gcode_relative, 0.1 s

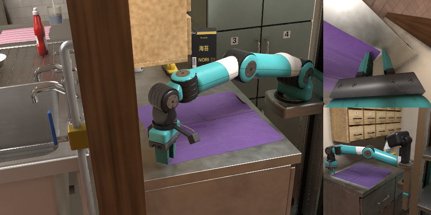R 800 204 27, 2 1 -100, 65 76 2, 26. Camera 995 1170 690, -17 -87 -46, -97 22 -5

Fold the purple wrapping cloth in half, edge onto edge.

G91 G1 X-0.2 Y0.2 Z-1.2
